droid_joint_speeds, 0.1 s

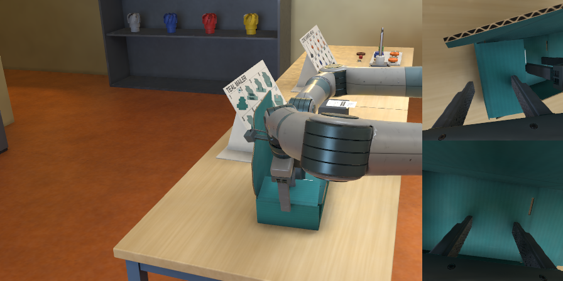R joints 84 21 -88 108 -96 91 -95, 531 -27 795, 0 0 -100, 4 -100 0, 80. L joints 112 48 -114 120 108 -56 67, 524 152 881, 2 -37 -93, 5 -93 37, 74. Torso joints 579. Base. Camera 282 1271 1511, 35 -86 -38, -93 -35 -5

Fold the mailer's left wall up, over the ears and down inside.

[0.00, 0.00, 0.00, 0.00, 0.00, 0.00, 0.00, 0.37, -0.23, 0.03, 0.08, -0.06, 0.09, 0.25, -0.18, 0.43, 0.001, 0.000, 0.000, 0.00]
